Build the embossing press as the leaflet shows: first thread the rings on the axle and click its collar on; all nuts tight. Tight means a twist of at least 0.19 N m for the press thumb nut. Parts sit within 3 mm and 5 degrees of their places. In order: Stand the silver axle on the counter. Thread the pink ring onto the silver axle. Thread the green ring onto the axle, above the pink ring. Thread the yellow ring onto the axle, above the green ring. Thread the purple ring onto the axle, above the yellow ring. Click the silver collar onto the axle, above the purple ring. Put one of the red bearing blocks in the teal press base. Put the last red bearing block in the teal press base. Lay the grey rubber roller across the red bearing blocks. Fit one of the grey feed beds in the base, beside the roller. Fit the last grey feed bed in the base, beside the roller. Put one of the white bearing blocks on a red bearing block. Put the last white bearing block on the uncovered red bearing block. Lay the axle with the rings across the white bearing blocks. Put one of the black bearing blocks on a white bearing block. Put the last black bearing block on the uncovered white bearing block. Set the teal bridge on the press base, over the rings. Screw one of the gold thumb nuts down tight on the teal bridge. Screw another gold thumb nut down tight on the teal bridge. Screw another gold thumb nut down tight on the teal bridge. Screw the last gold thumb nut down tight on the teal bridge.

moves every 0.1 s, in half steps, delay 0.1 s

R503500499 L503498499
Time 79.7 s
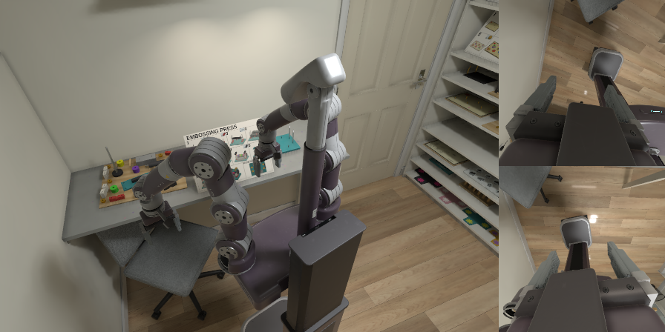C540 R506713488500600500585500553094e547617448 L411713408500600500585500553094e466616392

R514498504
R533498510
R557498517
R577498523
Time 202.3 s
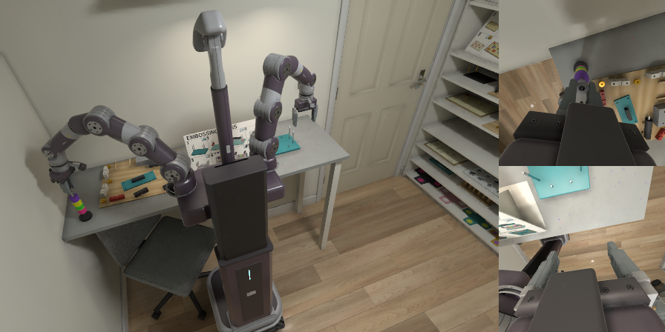C540 R555706569500600500594500533094e518613523 L285725484482598502511500599023e356636478

L501506498
L501508498
L501506498
L502504501
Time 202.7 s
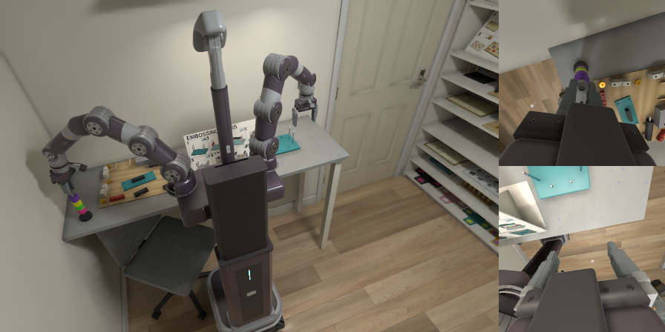C540 R555706569500600500594500533094e518613523 L285727484483598502511500599023e355637478

L502504501
L501506498
L501506498
L503504499
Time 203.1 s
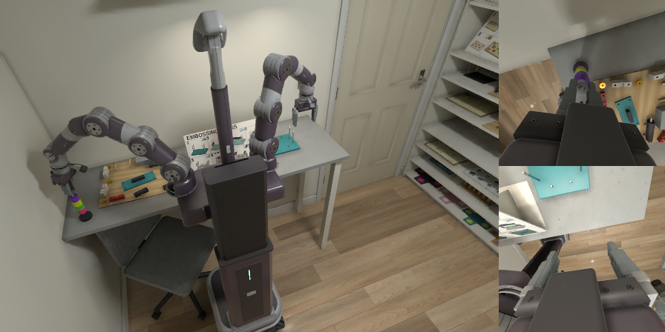C540 R555706569500600500594500533094e518613523 L285729484483598502511500599023e355638478

L503504499
L500504500
L500504500
L503504499
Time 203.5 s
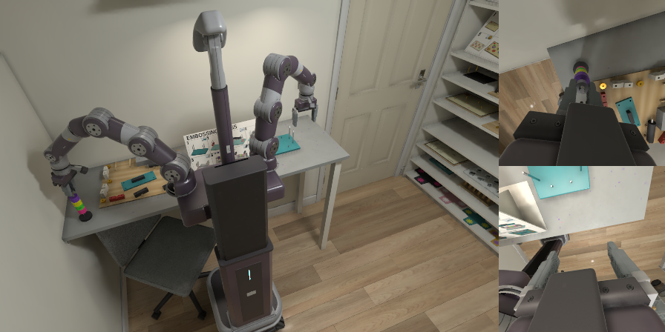C540 R555706569500600500594500533094e518613523 L285730484483598502511500599023e354638478

L503506499
L500506500
L500506500
L501504498
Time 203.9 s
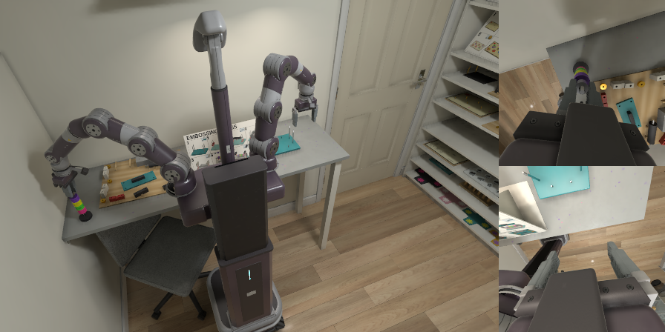C540 R555706569500600500594500533094e518613523 L285732484483598502511500599023e354639478

L503504499
L503506499
L501506498
L501504498
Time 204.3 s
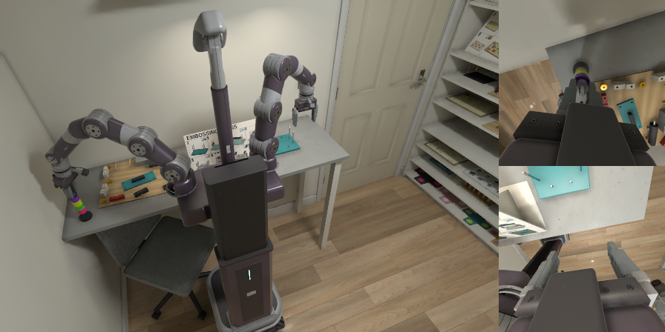C540 R555706569500600500594500533094e518613523 L285733484483598502511500599023e353640478

L502506501
hold
L501498498
hold
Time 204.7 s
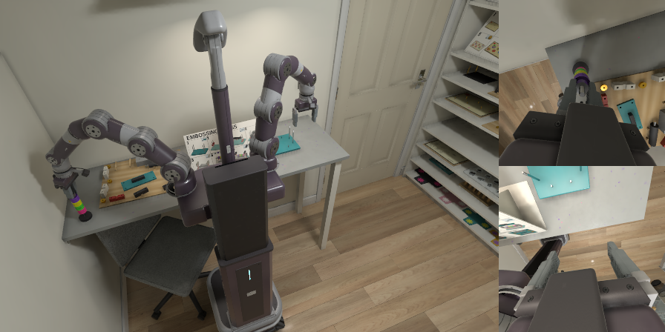C540 R555707568500600500594500533094e518613523 L285734484482598502511500599023e353640478

hold
hold
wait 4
L502500501
L502502501
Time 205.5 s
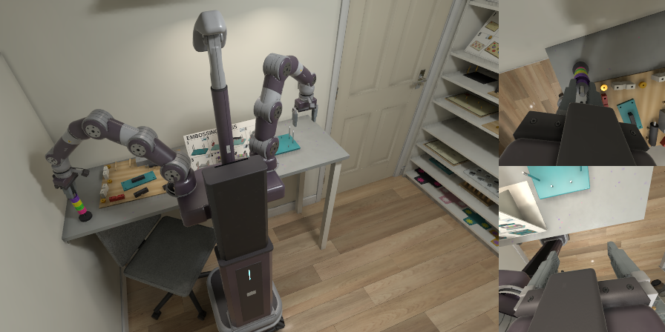C540 R555706569500600500594500533094e518613523 L285734484483598502511500599023e353640478

hold
L501504498
hold
hold
L502506501
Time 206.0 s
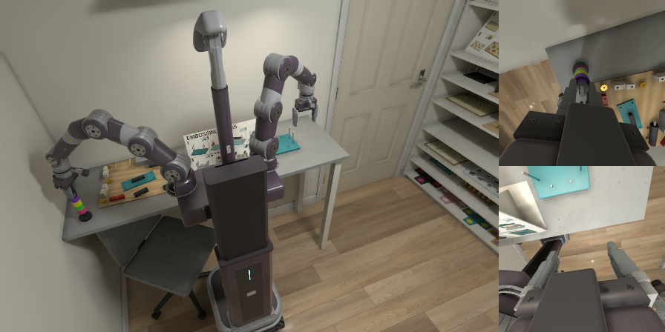C540 R555707569500600500594500533094e518613523 L285734484482598502511500599023e353640478

hold
L500508500
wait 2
L500506500
L500504500
L500500500
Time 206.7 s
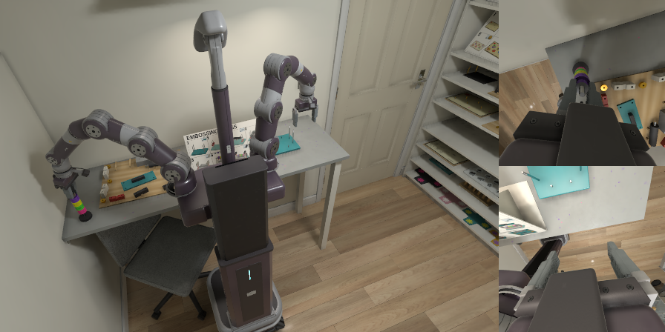C540 R555707568500600500594500533094e518613523 L285734484482598502511500599023e353640478

L503498499
L503496499
hold
hold
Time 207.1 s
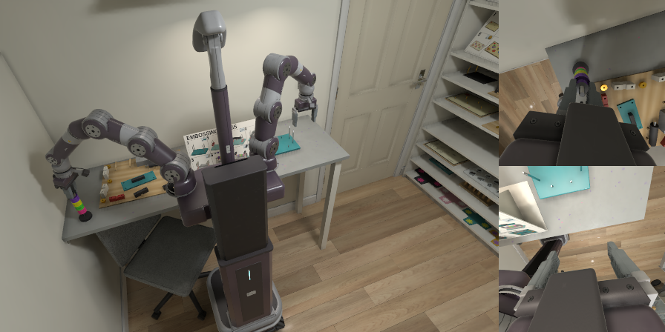C540 R555706569500600500594500533094e518613523 L285734484483598502511500599023e354639478

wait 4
L503494499
hold
hold
L502496501
hold
hold
hold
L503496499
L503498499
hold
L503498499500500500515
hold
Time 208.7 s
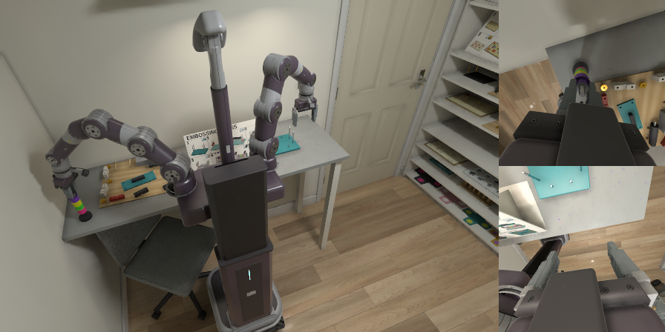C540 R555706568500600500594500533094e518613523 L285734484483598502511500599023e353640478

hold
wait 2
L502496501
L502490501
L503482499
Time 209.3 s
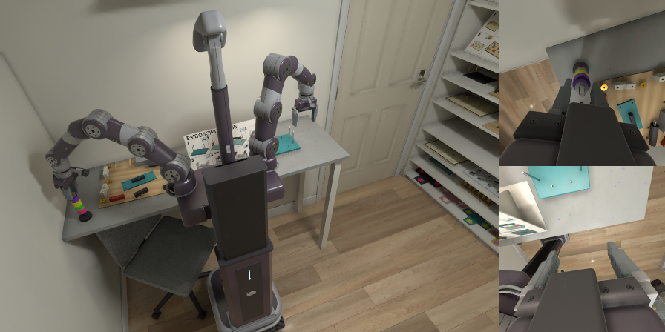C540 R555706568500600500594500533094e518613523 L285733484483598502511500599038e354639478

L503474499
L503466499
L503458499
L504456499
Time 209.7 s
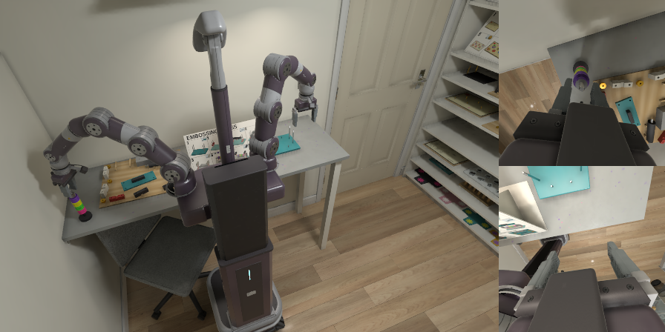C540 R555706568500600500594500533094e518613523 L285727484483598502511500599038e356636478

L507460498
L515468499
L521478499
L515488499
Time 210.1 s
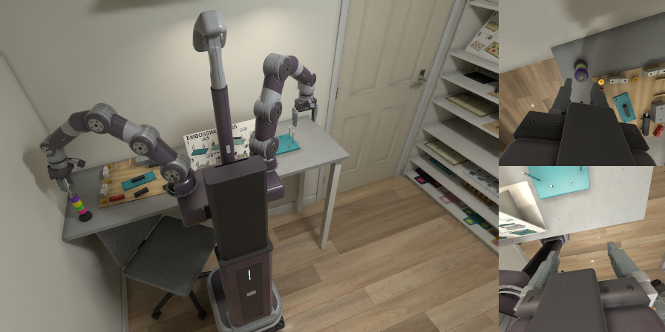C540 R555706568500600500594500533094e518613523 L288719483482598502511500599038e360632478

hold
hold
hold
hold
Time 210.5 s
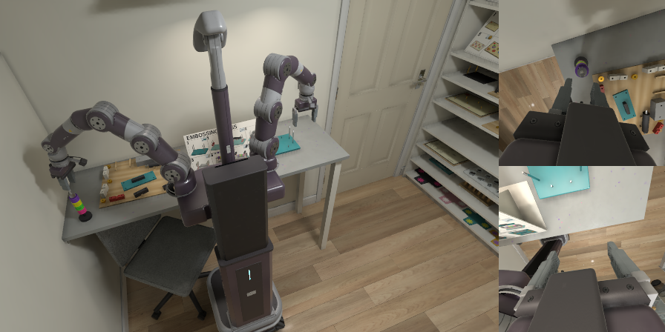C540 R555706568500600500594500533094e518613523 L289719483483598502511500599038e361632478

L515502507501494498500
L530506518499490496500
L545510529500488494500
L555514537501484492500
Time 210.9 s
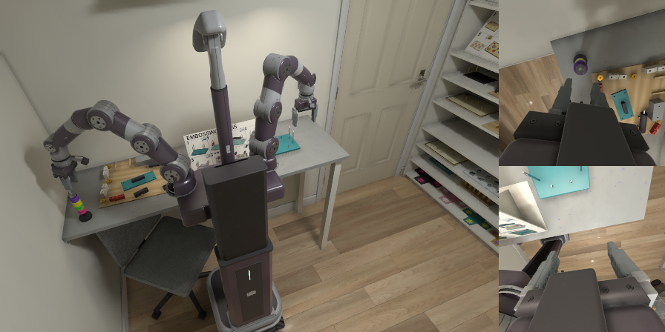C540 R555706568500600500594500533094e518613523 L293720486485599501506500600038e363630480

L557518538501482492500
L555524537499482489500
L550532535501484490500
L540540532502484492500
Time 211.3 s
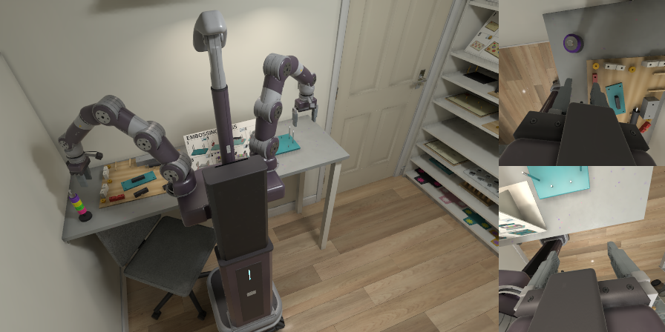C540 R555707569500600500594500533094e518613523 L305725494491600499493500600038e366629484

L531550529502486494500
L522556528502490494500
L517558526501490496500
L513562525501490496503
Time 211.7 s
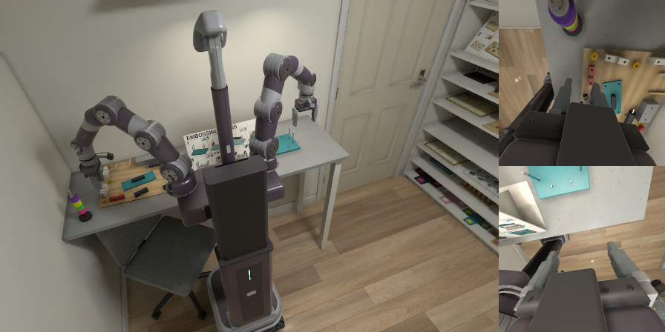C540 R555706569500600500594500533094e518613523 L311737501496600499483500599038e362634488

L513562525501490496500
L515562524501490498495
L515562524501490498500
L513558523503490497500
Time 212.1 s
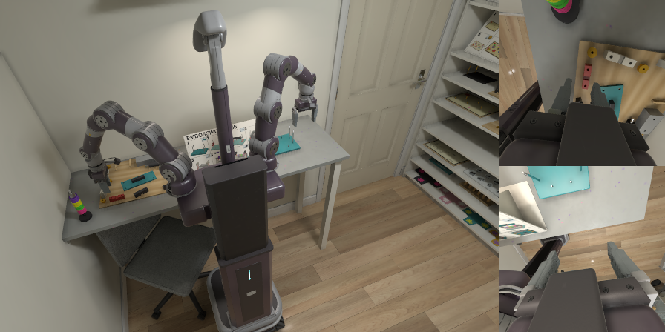C540 R555706569500600500594500533094e518613523 L314751507499600499475501597036e357642494

L511542518503492499500
L507524511
L503510503500498500500
hold
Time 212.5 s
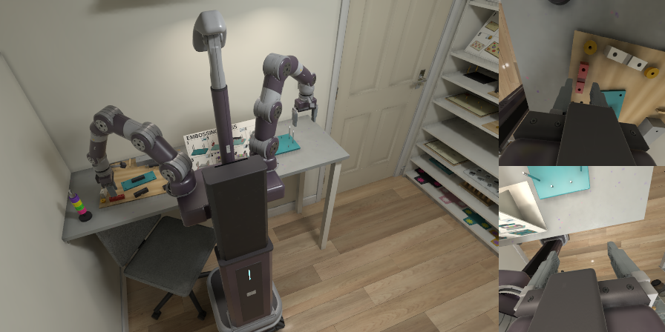C540 R555706569500600500594500533094e518613523 L316759510500600500470500595036e354646496

hold
hold
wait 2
L502502501
L503508499
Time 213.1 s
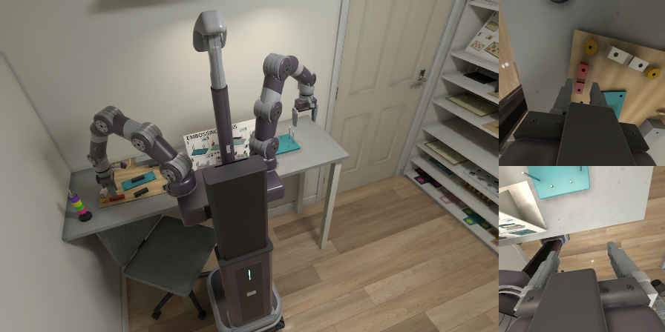C540 R555706569500600500594500533094e518613523 L315760510500600500470500595036e354647496

L501510498502502501500
L501510498
L501508498
L501508498
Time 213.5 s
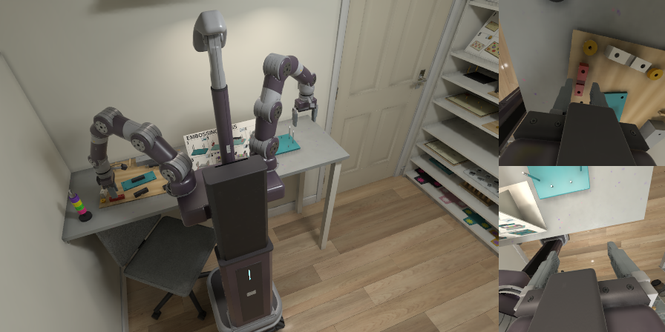C540 R555706569500600500594500533094e518613523 L315762510500600500471500596036e353648496

L503510499
L503510499
L500510500
L501508498
